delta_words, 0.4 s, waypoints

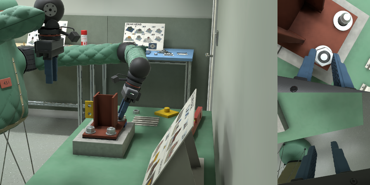R -263 267 1222, 0 100 0, -15 0 -99, 28. L -67 502 1624, -37 93 -5, -16 0 99, 30. Camera 602, 0 24 97, 100 -2 0

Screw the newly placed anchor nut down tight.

R right 0 L left 1 tipaway 0 open 13
